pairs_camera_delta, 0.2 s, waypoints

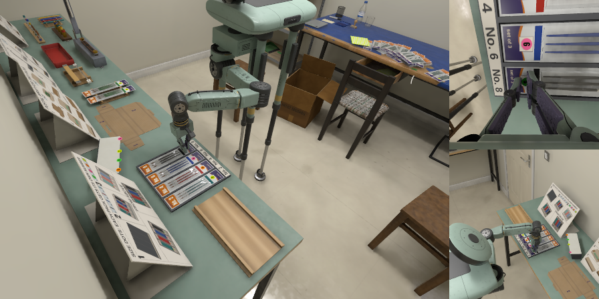R -177 -13 1182, 0 67 74, -77 47 -42, 10. Base. Camera 851, 6 -71 -70

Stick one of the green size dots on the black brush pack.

position x=+0 y=+2 z=+2 rotation rx=-0.1 ry=-0.1 rz=+0.1 grip=-1 | base forward=+0 left=+0 turn_left=+0.0
